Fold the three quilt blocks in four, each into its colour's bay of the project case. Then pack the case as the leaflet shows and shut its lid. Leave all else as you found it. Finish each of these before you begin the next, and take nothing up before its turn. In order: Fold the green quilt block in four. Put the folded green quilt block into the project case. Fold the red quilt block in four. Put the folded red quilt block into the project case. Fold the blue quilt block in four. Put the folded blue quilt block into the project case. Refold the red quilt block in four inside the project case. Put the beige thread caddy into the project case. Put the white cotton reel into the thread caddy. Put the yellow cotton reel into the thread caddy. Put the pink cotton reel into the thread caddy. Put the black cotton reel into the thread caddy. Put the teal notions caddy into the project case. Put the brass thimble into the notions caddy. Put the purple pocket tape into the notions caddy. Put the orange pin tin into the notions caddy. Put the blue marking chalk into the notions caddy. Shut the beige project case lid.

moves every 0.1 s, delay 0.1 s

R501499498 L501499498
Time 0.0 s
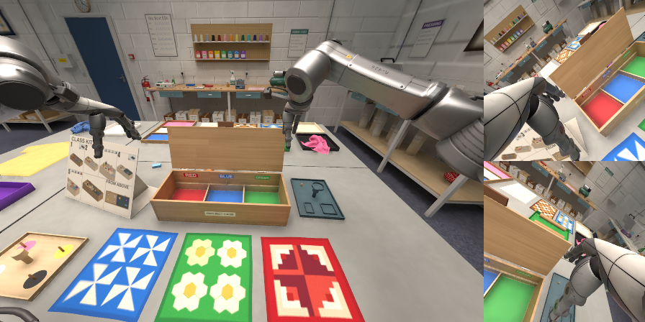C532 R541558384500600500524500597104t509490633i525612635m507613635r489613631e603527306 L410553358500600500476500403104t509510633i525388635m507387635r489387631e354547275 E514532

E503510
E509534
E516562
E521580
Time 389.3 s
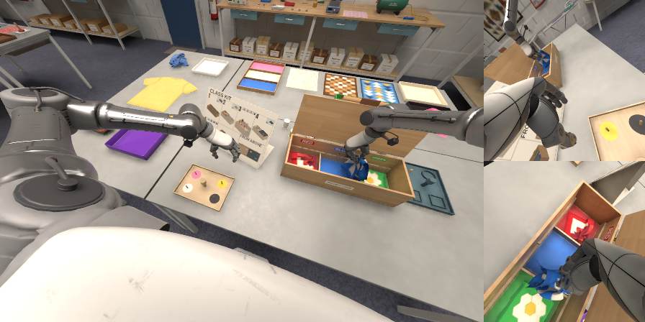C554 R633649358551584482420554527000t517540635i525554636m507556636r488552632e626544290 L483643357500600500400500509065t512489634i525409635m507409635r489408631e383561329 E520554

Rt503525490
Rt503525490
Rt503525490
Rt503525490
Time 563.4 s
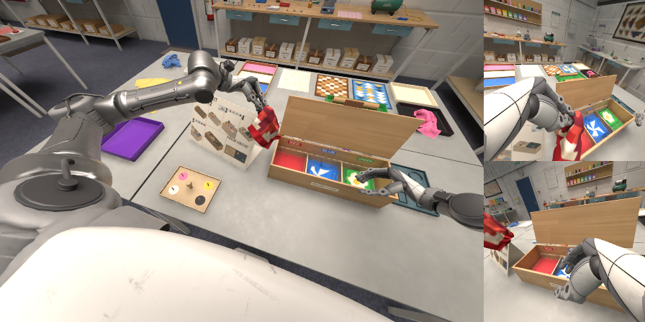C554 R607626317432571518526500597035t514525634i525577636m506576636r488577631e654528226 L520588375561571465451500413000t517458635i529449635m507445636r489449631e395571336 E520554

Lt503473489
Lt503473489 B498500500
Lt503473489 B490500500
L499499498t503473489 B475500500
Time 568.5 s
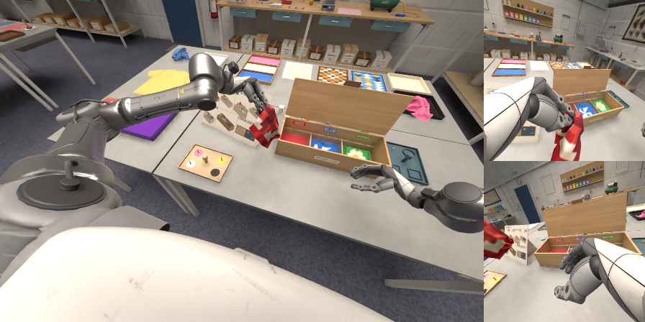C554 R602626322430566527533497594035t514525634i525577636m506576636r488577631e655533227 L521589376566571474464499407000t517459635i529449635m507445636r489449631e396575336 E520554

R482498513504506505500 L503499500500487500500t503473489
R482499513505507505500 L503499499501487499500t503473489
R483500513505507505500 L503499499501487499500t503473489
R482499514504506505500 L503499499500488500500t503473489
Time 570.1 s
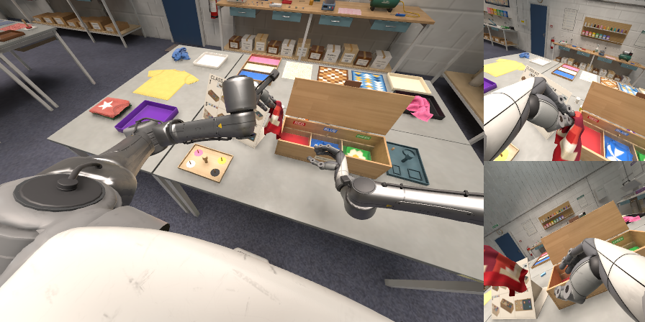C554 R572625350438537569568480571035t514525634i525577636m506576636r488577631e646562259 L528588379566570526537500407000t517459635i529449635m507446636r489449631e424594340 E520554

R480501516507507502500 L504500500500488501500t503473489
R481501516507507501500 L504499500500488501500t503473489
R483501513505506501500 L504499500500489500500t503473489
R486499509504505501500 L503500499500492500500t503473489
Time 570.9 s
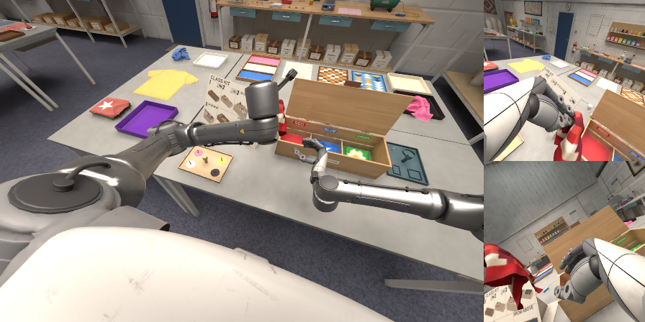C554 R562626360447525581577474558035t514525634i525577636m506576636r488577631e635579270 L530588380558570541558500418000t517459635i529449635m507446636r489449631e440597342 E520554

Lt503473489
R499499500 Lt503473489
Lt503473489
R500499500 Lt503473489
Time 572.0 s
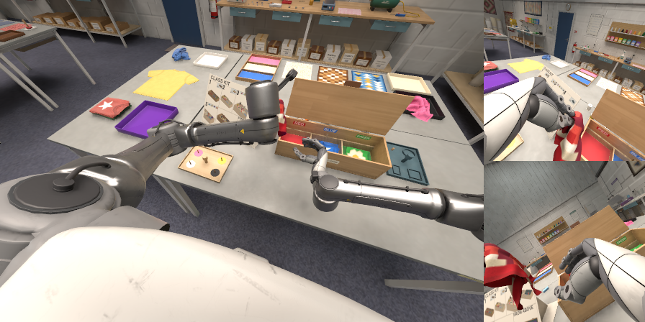C554 R562626360447525581577474558035t514525634i525577636m506576636r488577631e635579270 L530589380558570541558500418000t517459635i529449635m507446636r489449631e440597342 E520554

R487501506503503498500 Lt503473489
R481502508503504497500 Lt503473489
R479502509503505497500 Lt503473489
R479502510504505497500 Lt503473489
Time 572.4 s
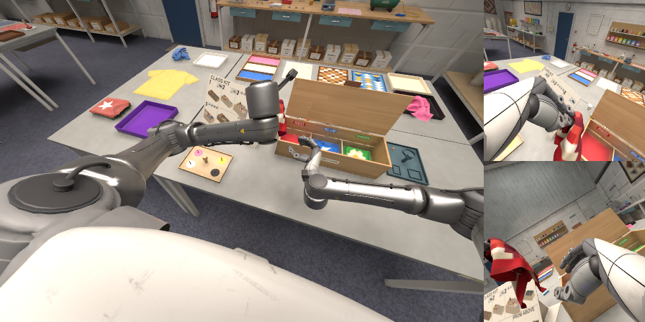C554 R557626363452524584579470554039t514523634i525578636m506578636r488579632e630583274 L530588380558570541558500418000t517459635i529449635m507446636r489449631e440597342 E520554

R480502510505505498500 Lt503473489
R482503510504505498500e475515516 Lt503473489
R483503511503505498500 Lt503473489
R484503513502503498500 Lt503473489
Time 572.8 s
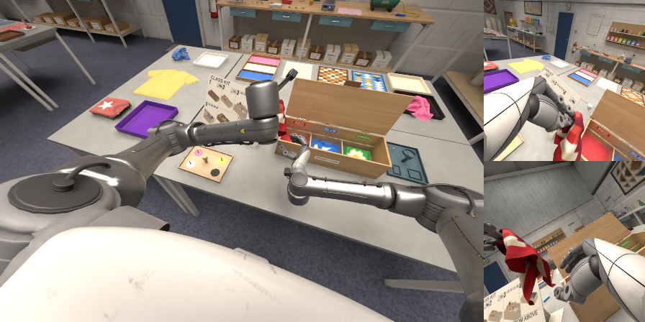C554 R549627369459520589581464546039t514523634i525579636m506578636r488579632e621590280 L530588380558570541558500418000t517459635i529449635m507446636r489449631e440597342 E520554

R487503514 Lt503473489
R490503517 Lt503473489
R492503518 Lt503473489
R495503515 Lt503473489
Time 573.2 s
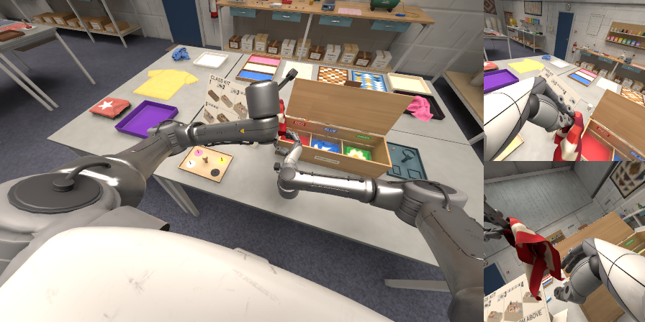C554 R544629376461519590582463544039t514523634i525579636m506578636r488579632e613593285 L530588380558570541558500418000t517459635i529449635m507446636r489449631e440597342 E520554

R497501510 Lt503473489
R499500504 Lt503473489
Lt503473489
Lt503473489
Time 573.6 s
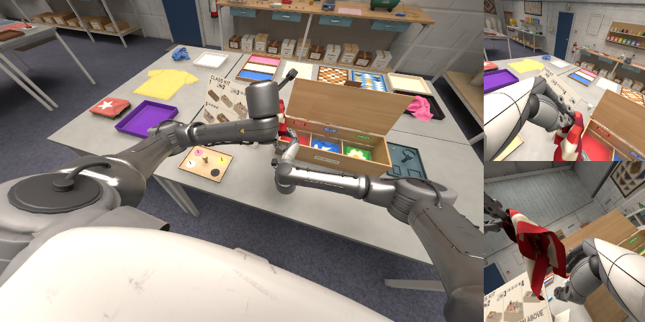C554 R543630380461520590582463544039t514523634i525579636m506578636r488579632e610594287 L530588380558570541558500418000t517459635i529449635m507446636r489449631e440597342 E520554

Lt503473489
Lt503473489
Lt503473489
R501499498 Lt503473489
Lt503473489
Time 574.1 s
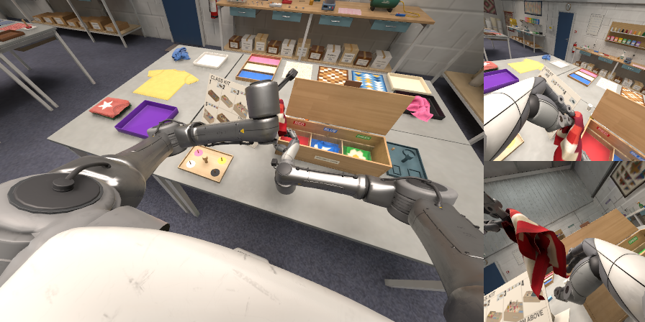C554 R543630380461520590582463544039t514523634i525579636m506578636r488579632e610594287 L530588380558570541558500418000t517459635i529449635m507446636r489449631e440597342 E520554

Lt503473489
R500499498 Lt503473489
Lt503473489
Lt503473489
Lt503473489
Lt503473489
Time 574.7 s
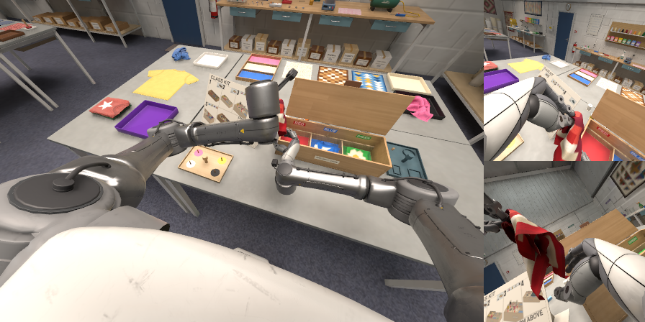C554 R543630379461520590582463544039t514523634i525579636m506578636r488579632e610594287 L530588380558570541558500418000t517459635i529449635m507446636r489449631e440597342 E520554

Lt503473489
Lt503473489
Lt503473489
Rt500502500i500499500m500499500r500499500 Lt503473489
R500498499t501505500i500495500m500495500r500495500 Lt503473489
R500497499t501506500i500494500m500494500e499497503 Lt503473489
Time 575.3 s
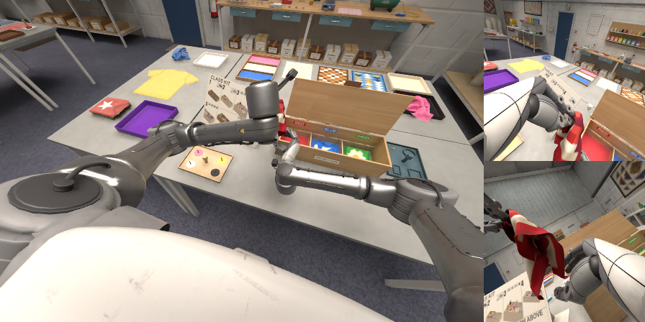C554 R543630379461520590582463544037t514524634i525578636m506578636r488579632e610594287 L530588380558570541558500418000t517459635i529449635m507446636r489449631e440597342 E520554

R500497499t501505500i500494500m500494500r500494500e499497503 Lt503473489e499496502
R500497499t501505500i500494500m500494500r500494500e499498502 Lt503473489
R500497499t501504500i500494500m500494500r500494500 Lt503473489
Rt501504500i500494500m500494500r500494500 Lt503473489
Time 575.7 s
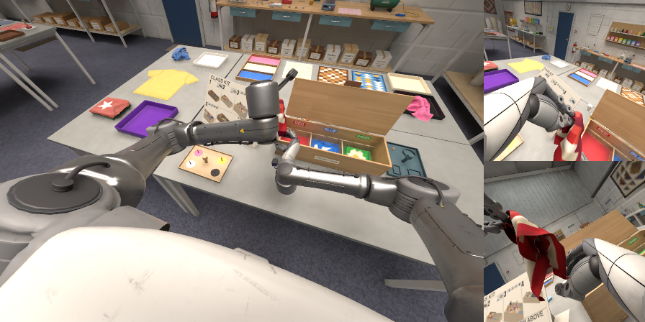C554 R543629379461520590582463544022t515531634i525570636m506569636r488571632e610593287 L530588380558570541558500418000t517459635i529449635m507446636r489449631e440596342 E520554

Rt501504500i500494500m500494500r500494500 Lt503473489
Rt501504500i500494500m500494500r500494500 Lt503473489
Rt501505500i500494500m500494500r500494500 Lt503473489
Rt501505500i500494499m500494499r500494500 Lt503473489
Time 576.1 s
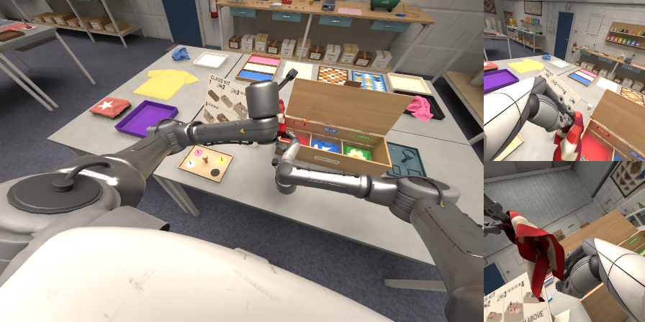C554 R543629380461520590582463544010t516536634i525562636m506562636r488563632e610593287 L530588380558570541558500418000t517459635i529449635m507446636r489449631e440596342 E520554

Rt501505500i500493499m500494499r500494500 Lt503473489
Rt501505500i500494500m500494500r500494500 Lt503473489
Rt501505500m500495500r500494500 Lt503473489
Rt501505500i499495499m500496500r500495499 Lt503473489
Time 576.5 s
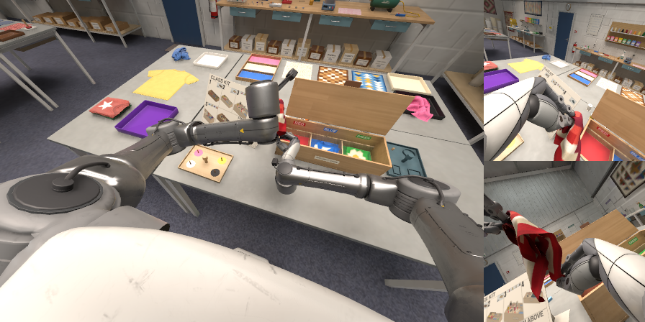C554 R543629380461520590582463544000t517541635i526556636m506554636r488555632e610593287 L530588380558570541558500418000t517459635i529449635m507446636r489449631e440596342 E520554

Rt501507500 Lt503473489
Rt501505499i499497499m500498499 Lt503473489
Rt502514495i498491497m500495497 Lt503473489
Rt503523491i496486494m500492496 Lt503473489
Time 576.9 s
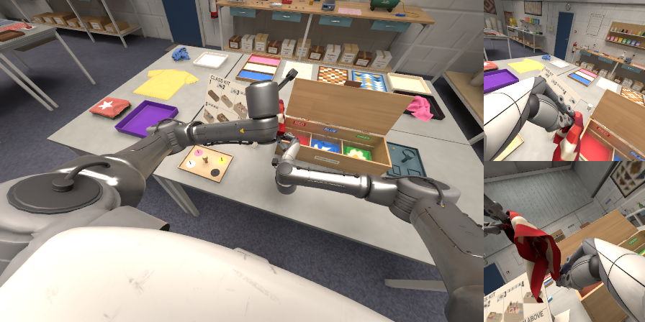C554 R543629380461520590582463544000t517542636i526555636m506553636r488552631e610593287 L530588380558570541558500418000t517459635i529449635m507446636r489449631e440596342 E520554

Rt503528488i495484493m499491495 Lt503473489
Rt503528489m499492496 Lt503473489
Rt503527489 Lt503473489
Rt503527489 Lt503473489
Rt503526489 Lt503473489
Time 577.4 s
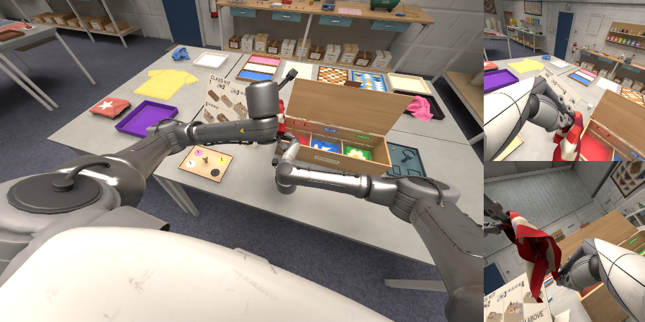C554 R543629380461520590582463544000t517543635i522556636m507551635r488552631e610593287 L530588380558570541558500418000t517459635i529449635m507446636r489449631e440596342 E520554

Rt503526489 Lt503473489
Rt503526489 Lt503473489
Rt503526489 Lt503473489
Rt503526489 Lt503473489
R502497495t503526489 L498500498500503500500t503473489
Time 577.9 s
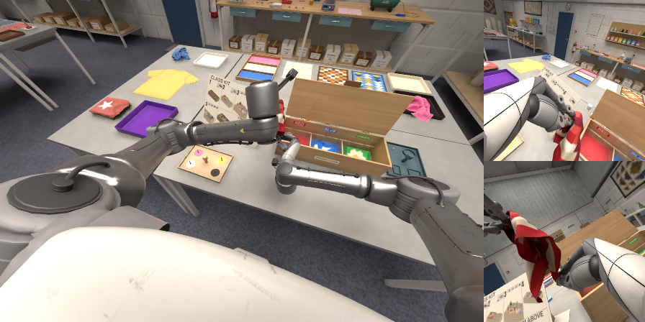C554 R543629380461520590582463544000t517543635i522556636m507551635r488552631e610593287 L530588380558570541558500418000t517459635i529449635m507446636r489449631e440596342 E520554

R506494490t503526489 L496501498500506500500t503473489
R510492486t503526489 L494502497501510499500t503473489
R512490484t503526489 L494503496501513498500t503473489
R513488483t503526489 L492505496501514498500t503473489
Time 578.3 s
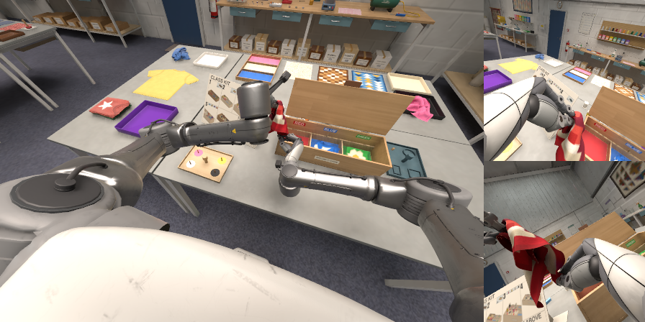C554 R546627375461520590582463544000t517543635i522556636m507551635r488552631e614592285 L529589379563570534548500412000t517459635i529449635m507446636r489449631e434596341 E520554

R513488483t503526489e516490492 L492505497501514498500t503473489
R513488483t503526489e515489493 L493506497500514498500t503473489
R514487484t503526489 L493506497500515498500t503473489
R514487484t503526489 L493507496501515498500t503473489e467495490
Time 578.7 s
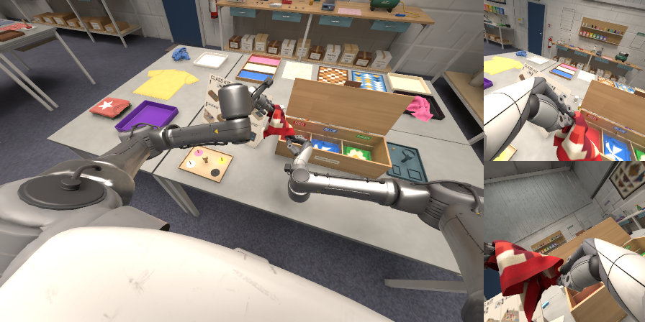C554 R552622368461520590582463544000t517543635i522556636m507551635r488552631e621588281 L526592378570568521529499404000t517459635i529449635m507446636r489449631e421597337 E520554

R513486484t503526489 L493507496501514497500t503473489
R513485485t503526489 L493508496500514497500t503473489
R513485485t503526489 L494508496500514496500t503473489
R512485485t503526489 L494509497500514496500t503473489
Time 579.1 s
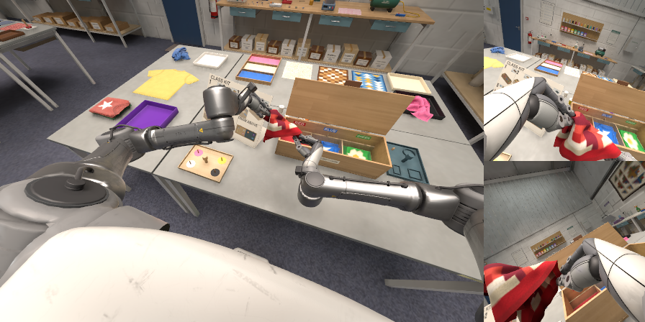C554 R558616362461520590582463544000t517543635i522556636m507551635r488552631e628583277 L524595376575565506508499400000t517458635i529449635m507446636r489449631e408595333 E520554

R512484485t503526489e513486491 L494511497499514496500t503473489
R512483486t503526489e512485492 L494512497499514497500t503473489
R512483486501500500500t503526489e512485491 L494512497500514497500t503473489
R512482487t503526489 L494513496500514496500t503473489
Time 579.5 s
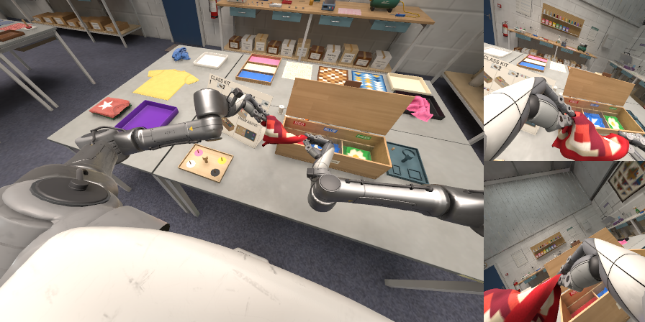C554 R563609356461520590582463544000t517543635i522556636m507551635r488552631e635577272 L522600374578562489487499401000t517458635i529449635m507446636r489449631e398592328 E520554

R512481487t503526489 L495512496500514496500t503473489
R511484489t503526489 L496511497500512497500t503473489
R508487492t503526489 L496508498500509498500t503473489
R504493495t503526489 L497505499500505498500t503473489
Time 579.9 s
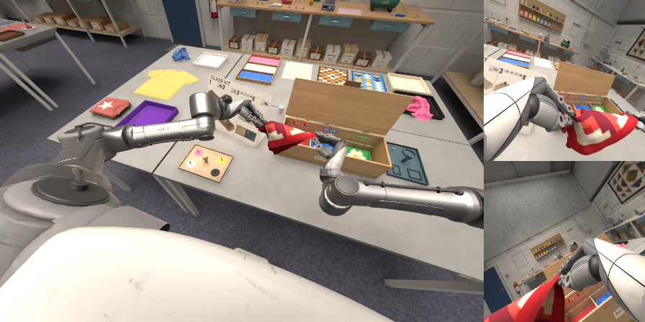C554 R568603352461520590582463544000t517543635i522556636m507551635r488552631e640571267 L520606373577558475469500405000t517458635i529449635m507446636r489449631e391587327 E520554

R502497497t503526489 Lt503473489
Rt503526489 Lt503473489
Rt503526489 Lt503473489
Rt503526489 Lt503473489
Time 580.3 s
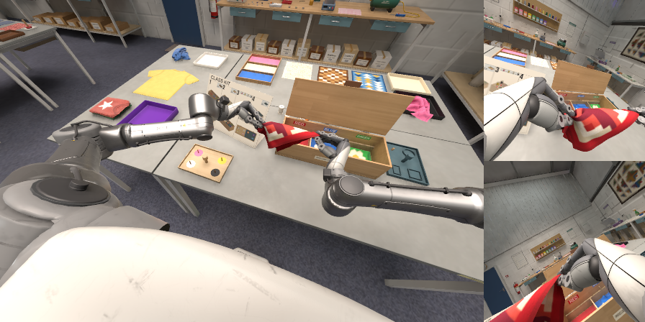C554 R569601351461519590582462544000t517543635i522556636m507551635r488552631e641570266 L519607373577557472466500406000t517458635i529448635m507446636r489449631e390585326 E520554

Rt503526489 Lt503473489
Rt503526489 L501499498t503473489
Rt503526489 Lt503473489
Rt503526489 L501499498t503473489
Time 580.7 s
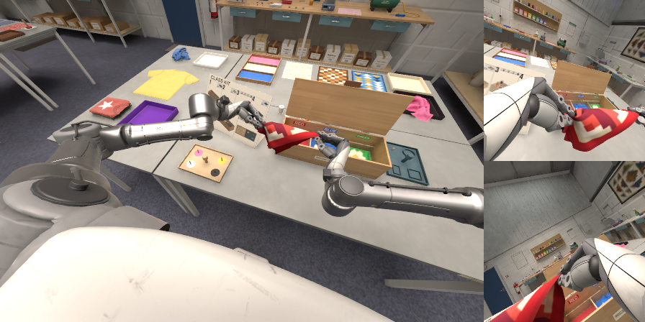C554 R569601351461519590582462544000t517543635i522556636m507551635r488552631e641570266 L519607372577557473466500406000t517458635i529448635m507446636r489449631e390585326 E520554

Rt503526489 Lt503473489
Rt503526489 Lt503473489
Rt503526489 Lt503473489
Rt503526489 Lt503473489
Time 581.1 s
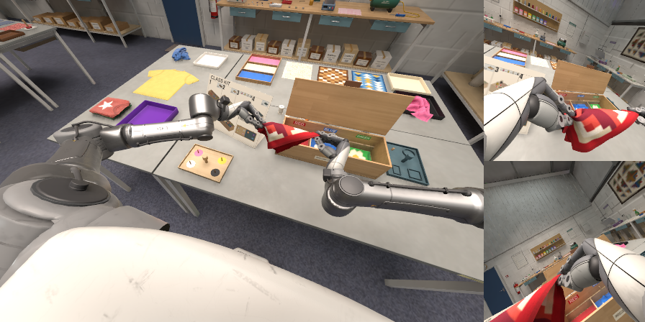C554 R569601351461519590582462544000t517543635i522556636m507551635r488552631e641570266 L520607372577557473466500406000t517458635i529448635m507446636r489449631e390585326 E520554

Rt503526489 Lt503473489
Rt503526489 Lt503473489
Rt503526489 Lt503473489
Rt503526489 Lt503473489
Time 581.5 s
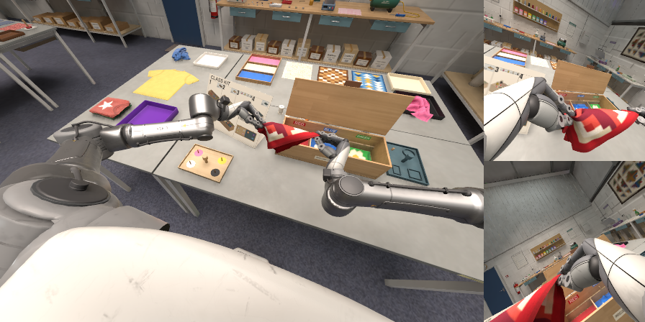C554 R569601351461519590582462544000t517543635i522556636m507551635r488552631e641570266 L520607372577557473466500406000t517458635i529448635m507446636r489449631e390585326 E520554

Rt503526489 L500499498t503473489
R499499499t503526489 L504503496t503473489
R499498499t503526489 L508508494t503473489
R499497500t503526489 L512512492t503473489
R498497500t503526489 L514515492t503473489
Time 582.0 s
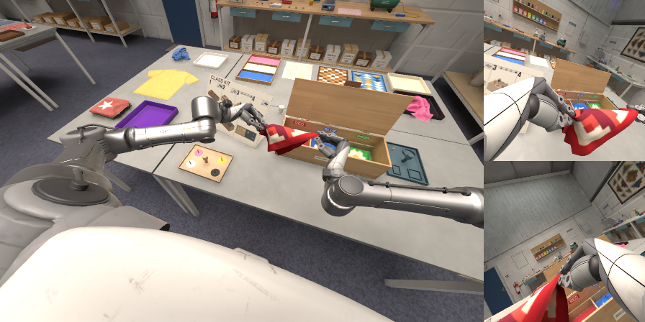C554 R568601351461519590582462544000t517543635i522556636m507551635r488552631e641570266 L522609371577557472466500406000t517458635i529448635m507446636r489449631e392588326 E520554

R497497499t503526489 L515517491t503473489
R498497499t503526489 L515517491t503473489
R498496499t503526489 L515517491t503473489
R498496500t503526489 L515518491t503473489e515515500
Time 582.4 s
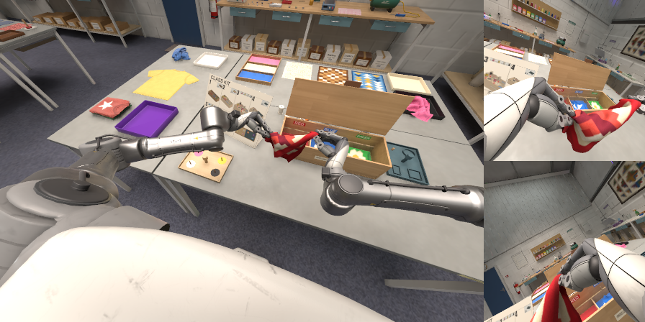C554 R567600351461519590582462544000t517543635i522556636m507551635r488552631e640570267 L528616368577557472466500406000t517458635i529448635m507446636r489449631e398597325 E520554

R498497500t503526489 L515518492t503473489e515515499
R498497500t503526489 L514517493500500500500t503473489e516516497
R498497499t503526489 L512514494t503473489e514515496
R498498499t503526489 L509510495t503473489e511511498
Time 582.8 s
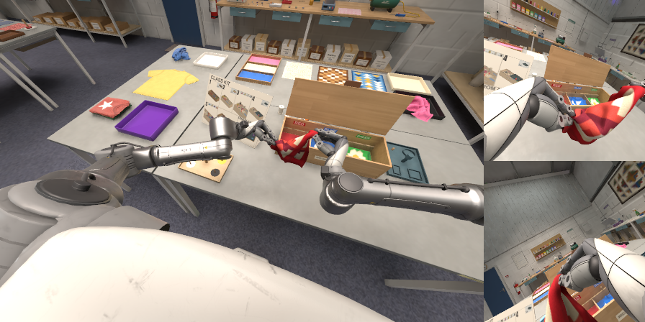C554 R567599352461519590582462544000t517543635i522556636m507551635r488552631e640570268 L535624365577557472466500406000t517458635i529448635m507446636r489449631e403604323 E520554

Rt503526489 L505505497t503473489e507506499
Rt503526489 Lt503473489e503501501
Rt503526489 Lt503473489
Rt503526489 Lt503473489
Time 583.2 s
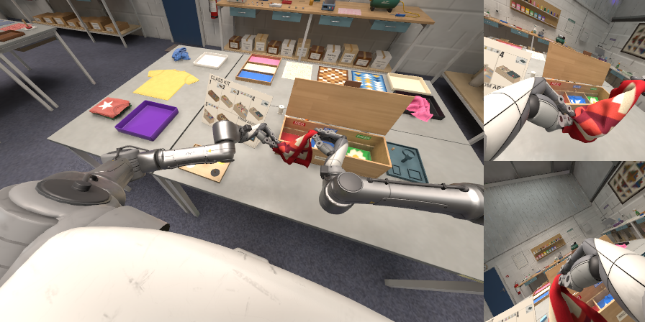C554 R566599352461519590582462544000t517543635i522556636m507551635r488552631e640570268 L536627364577557472466500406000t517458635i529448635m507446636r489449631e406607322 E520554

Rt503526489 Lt503473489
Rt503526489 Lt503473489
Rt503526489 Lt503473489
Rt503526489 Lt503473489
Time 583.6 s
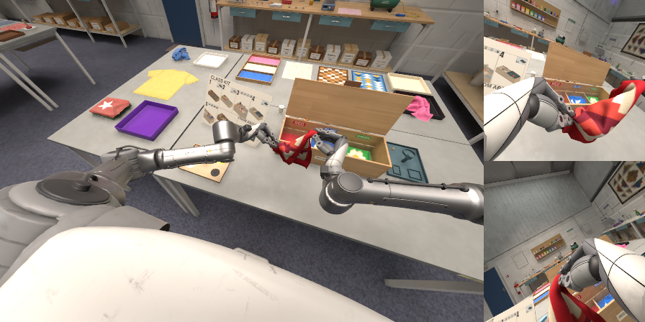C554 R566599352461519590582462544000t517543635i522556636m507551635r488552631e640570268 L536626364577557472466500406000t517458635i529448635m507446636r489449631e406607323 E520554

Rt503526489 Lt503473489
Rt503526489 L499499499t503474489
Rt503526489 L494497501t502482493i495506498m500502498r500494501
Rt503526489 L489495503t499500498i497491501m500489500r500487501
Rt503526489 L483494504t498515499i497479501m500478501r500478500
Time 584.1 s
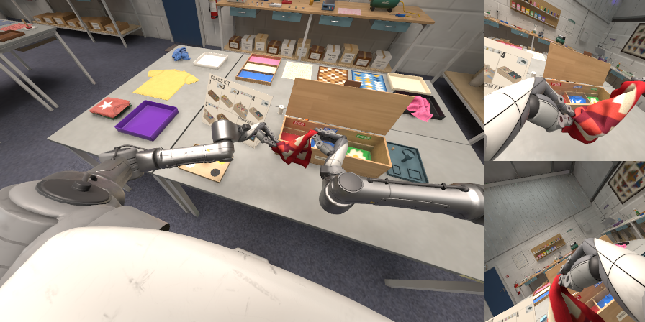C554 R566599352461519590582462544000t517543635i522556636m507551635r488552631e640570268 L535626365577557472466500406000t517458635i528447635m507444636r489446632e405606323 E520554

Rt503526489 L479495505500499499500t497519500i498478500m500481500r500484500
Rt503526489 L477496506499498499500i499483499m500488499r500490499
Rt503526489 L476497506499498499500i499493499m500497499r500494500
Rt503526489 L476496505500498499500t500501500
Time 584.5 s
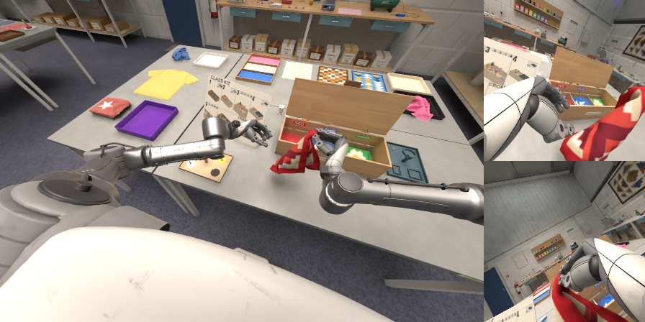C554 R566599352461519590582462544000t517543635i522556636m507551635r488552631e640570268 L526624368578556473468499405035t514475634i525424635m507423635r489426631e398602321 E520554

Rt503526489 L476497505500498499500
Rt503526489 L476498505
Rt503526489 L476498506500499499500
Rt503526489 L476498505500498499500
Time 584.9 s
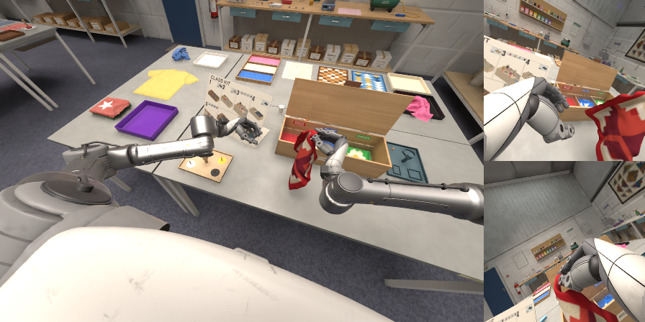C554 R566599352461519590582462544000t517543635i522556636m507551635r488552631e640570268 L516623371580555475470500404036t514475634i525423635m507423635r489423632e390597318 E520554

Rt503526489 L475499505499498499500
Rt503526489 L475499504499498499500
Rt503526489 L475499504500498499500
Rt503526489 L478499503
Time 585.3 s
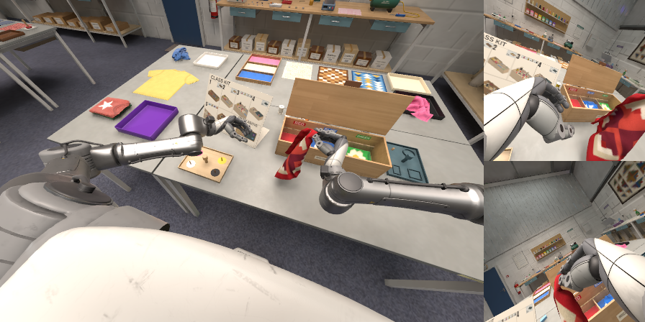C554 R566599352461519590582462544000t517543635i522556636m507551635r488552631e640570268 L505623373581553477473500404036t514475634i525423635m507423635r489423632e383592314 E520554

Rt503526489 L483499502500499499500
Rt503526489 L491499501
Rt503526489
Rt503526489
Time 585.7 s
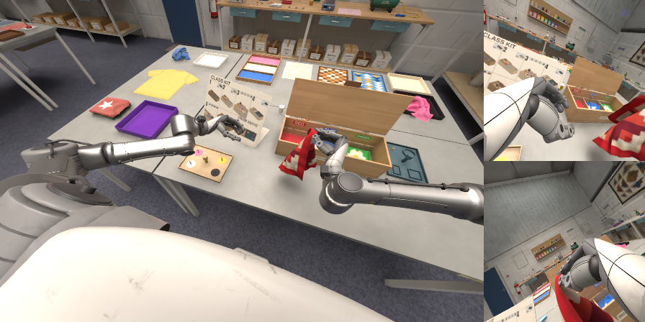C554 R566599352461519590582462544000t517543635i522556636m507551635r488552631e640570268 L499623375582552478475500403036t514475634i525423635m507423635r489423632e378588311 E520554

Rt503526489
Rt503526489
Rt503526489
Rt503526489
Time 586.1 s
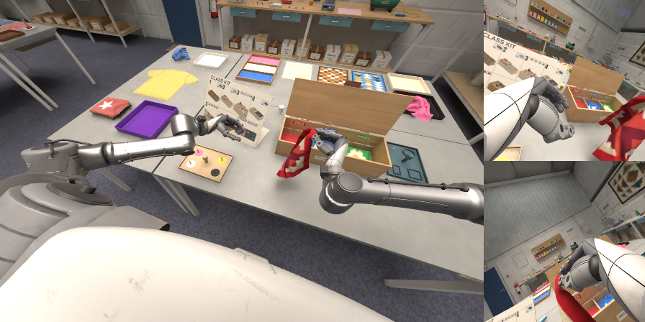C554 R566599352461519590582462544000t517543635i522556636m507551635r488552631e640570268 L499623375582553478475500403036t514475634i525423635m507423635r489423632e378588311 E520554

Rt503526489
Rt503526489
Rt503526489
Rt503526489
